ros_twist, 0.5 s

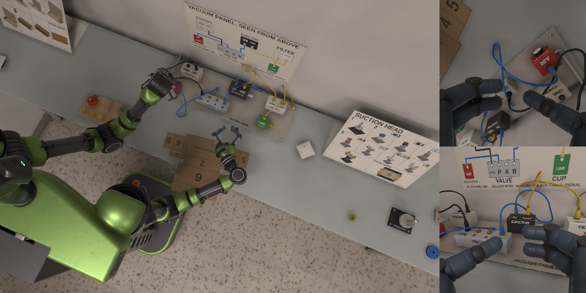R 552 -358 128, 96 26 -6, 27 -96 5, 22, tips 0 -20 130, 12 19 131, -12 19 131. L 593 -64 193, 9 -10 -99, 75 67 0, 22, tips 0 20 130, 12 -19 130, -12 -19 130. Base. Camera 168 -469 1438, 21 8 -97, 38 -92 0

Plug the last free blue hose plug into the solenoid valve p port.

right_twist: {linear: {x: 0.000, y: -0.001, z: 0.000}, angular: {x: 0.00, y: 0.00, z: 0.00}}
right_gripper: {position: 0.022}
right_thumb: {thumb_x: 0.000, thumb_y: 0.000, thumb_z: 0.000}
right_index: {index_x: 0.000, index_y: 0.000, index_z: 0.000}
right_middle: {middle_x: 0.000, middle_y: 0.000, middle_z: 0.000}
left_twist: {linear: {x: 0.000, y: -0.001, z: 0.000}, angular: {x: 0.00, y: 0.00, z: 0.00}}
left_gripper: {position: 0.022}
left_thumb: {thumb_x: 0.000, thumb_y: 0.000, thumb_z: 0.000}
left_index: {index_x: 0.000, index_y: 0.000, index_z: 0.000}
left_middle: {middle_x: 0.000, middle_y: 0.000, middle_z: 0.000}
cmd_vel: {linear: {x: -0.001, y: -0.163}, angular: {z: 0.001}}
